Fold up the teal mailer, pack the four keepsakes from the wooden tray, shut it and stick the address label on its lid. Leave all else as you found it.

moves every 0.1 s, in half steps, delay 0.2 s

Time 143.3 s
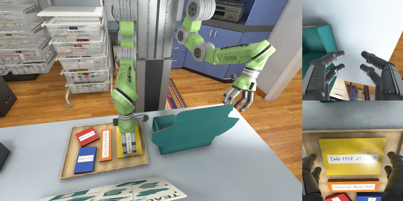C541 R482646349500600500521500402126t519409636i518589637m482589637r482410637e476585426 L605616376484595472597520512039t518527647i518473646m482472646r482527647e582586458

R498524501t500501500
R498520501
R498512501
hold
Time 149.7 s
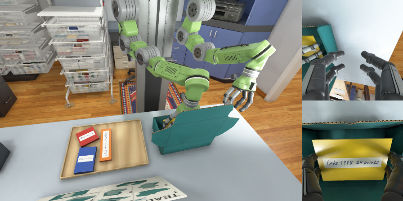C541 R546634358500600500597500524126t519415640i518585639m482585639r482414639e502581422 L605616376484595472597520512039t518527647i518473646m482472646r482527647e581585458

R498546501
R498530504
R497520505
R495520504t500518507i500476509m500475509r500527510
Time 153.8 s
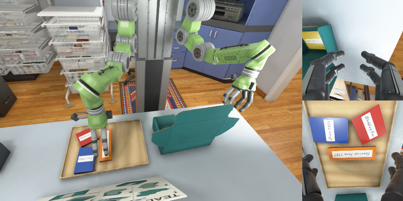C541 R457634345500600501480499598126t519407634i518593634m482593634r482407634e467588419 L605616376484595472597520512039t518527647i518473646m482472646r482527647e582586458

hold
hold
hold
R501500502
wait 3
R503528500t500497497i500504498m500504498r500496498
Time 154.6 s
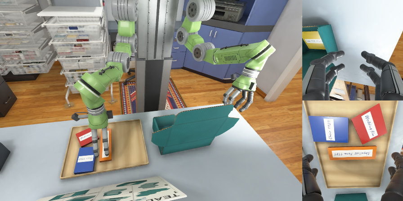C541 R458634345500600501480499598126t519407634i518593634m482593634r482407634e467588420 L605616376484595472597520512039t518527647i518473646m482472646r482527647e581586458

R506552501t500498498i500503498m500503498r500497498
R506562501t500495496i500506497m500506497r500494497
R503552498t500497497r500496497
R500542500m500503498r500497498
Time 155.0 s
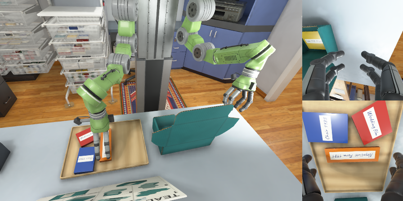C541 R458641345500600501480499598126t519405632i518596633m482595633r482404633e467590420 L605616376484595472597520512039t518527647i518473646m482472646r482527647e582586458

R498530501
R498524501
R498522501t500503503i500498501m500497502r500503502
R498516501t500509508i500492504m500491505r500510506
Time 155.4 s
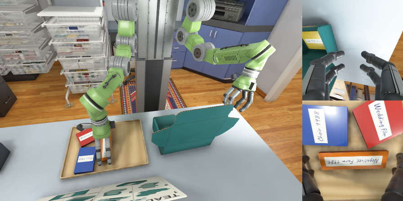C541 R458649344500600501480499598126t519402629i518600631m482599631r482401631e467594420 L605616376484595472597520512039t518527647i518473646m482472646r482527647e581586458

Rt500512510i500489507m500487508r500513508
Rt500512509i500488507m500488508r500512508
Rt500507504i500489507r500506504
Rt500503501i500493504m500493503r500506503
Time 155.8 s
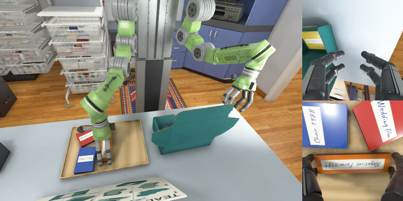C541 R458651344500600501480499598126t519411637i518592636m482591636r482410636e467595420 L605616376484595472597520512039t518527647i518473646m482472646r482527647e582586458

Rt500511505i500481509m500481508r500519508
Rt500520508i500468511m500468511r500533511
Rt500523509i500464512m500465512r500536512
R500496503
R498490501m500466511
R498480501r500534511
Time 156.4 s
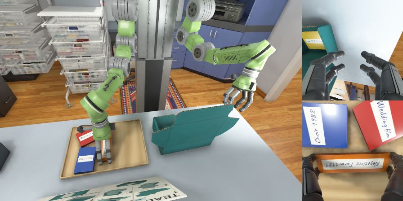C541 R458651344500600501480499598126t519413638i518588638m482588637r482413638e467595420 L605616376484595472597520512039t518527647i518473646m482472646r482527647e582586458

R498472501
R500458503
R500444503
R502426503
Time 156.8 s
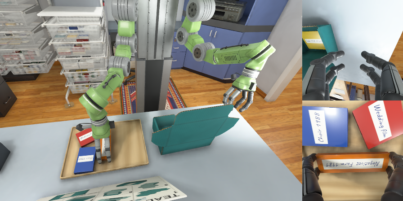C541 R458647344500600500480500598126t519414639i518587638m482587638r482414638e467594420 L605616376484595472597520512039t518527647i518473646m482472646r482527647e582586458

R511418504500506500500
R535428506500522500500
R559446510502538499500
R576470516502548499500
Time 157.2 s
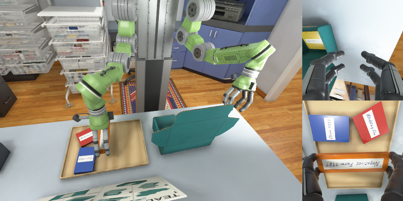C541 R459633344500600500482500598126t519414639i518587638m482587638r482414638e467587420 L605616376484595472597520512039t518527647i518473646m482472646r482527647e582586458

R585488517502554499500
R586504519502556499500
R584506516500554500500
R581506515500554500500
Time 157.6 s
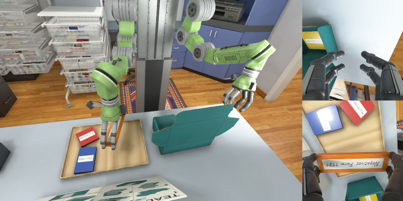C541 R471625346500600500508500600126t519414639i518587638m482587638r482414638e473582422 L605616376484595472597520512039t518527647i518473646m482472646r482527647e581586458

R580504518502554499500
R582504517500554497500
R584506516499554498500
R581504513500554500500
